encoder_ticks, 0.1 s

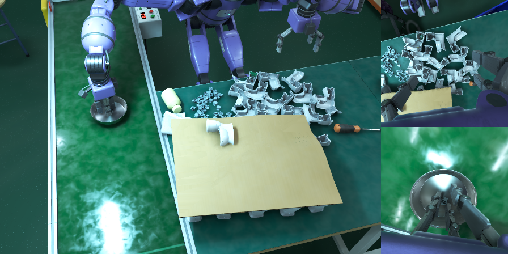R joints 94 116 -76 81 -68 75 67, 505 -633 30, 0 0 -100, -98 -20 0, 17. L joints 131 69 -52 104 -71 115 -109, 558 125 251, 0 0 -100, 0 100 0, 128. Torso joints 216. Camera 1582 -552 1185, -61 16 -78, 23 97 1
3121,3366,1188,2969,1270,2897,2810,17,3534,2838,1452,3231,1240,3360,803,128,216

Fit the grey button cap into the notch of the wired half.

3125,3371,1200,2968,1268,2914,2811,15,3534,2838,1452,3232,1240,3360,803,128,216
